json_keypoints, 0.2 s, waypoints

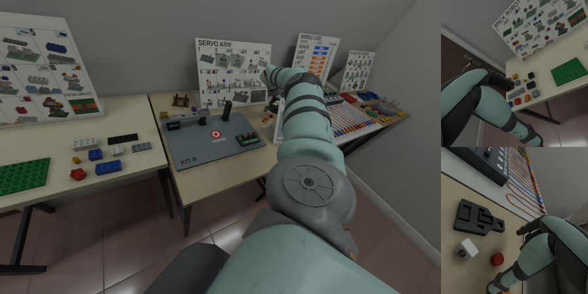R 332 -801 842, -3 -3 -100, -78 -63 4, 60, tips 12 -10 103, 13 89 104, 5 36 65. L 492 251 1102, 0 0 -100, -100 0 0, 81, tips 13 10 103, 18 -89 104, 3 -90 105. Base. Head -49 41. Camera 175 -65 1261, 32 -57 -75, -73 -66 19
{"right": {"points": [335.7, -797.8, 961.8, 363.1, -775.9, 840.2, 300.7, -826.7, 843.7], "thumb": [12.2, -10.2, 103.2], "index": [12.6, 89.1, 103.7], "middle": [5.1, 36.5, 65.2]}, "left": {"points": [492.6, 251.3, 1221.7, 442.0, 251.3, 1101.8, 542.6, 251.3, 1101.6], "thumb": [12.7, 10.3, 103.3], "index": [17.8, -89.0, 104.3], "middle": [3.5, -89.5, 105.2]}, "base": [0.0, 0.0, 0.000], "head": [-0.857, 0.710]}

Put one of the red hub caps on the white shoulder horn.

{"right": {"points": [335.6, -797.7, 962.0, 362.4, -776.3, 840.4, 301.1, -826.1, 843.8], "thumb": [12.2, -7.4, 104.2], "index": [12.6, 88.2, 104.2], "middle": [5.2, 36.4, 62.6]}, "left": {"points": [492.3, 251.4, 1221.8, 441.8, 251.4, 1101.9, 542.4, 251.5, 1101.7]}, "base": [0.0, 0.2, 0.000]}
